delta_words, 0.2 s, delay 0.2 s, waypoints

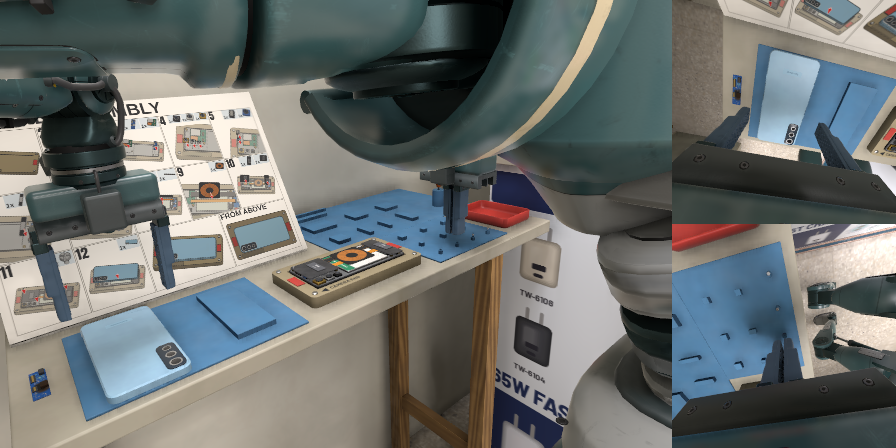R 179 234 665, 0 100 0, 61 0 -79, 3. L -244 197 414, 0 100 0, 80 0 61, 92. Base. Camera 271, -2 31 95, 100 6 0

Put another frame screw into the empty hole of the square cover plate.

R left 23 up 6 near 12 tipaway 0 close 3 L right 0 B499500500
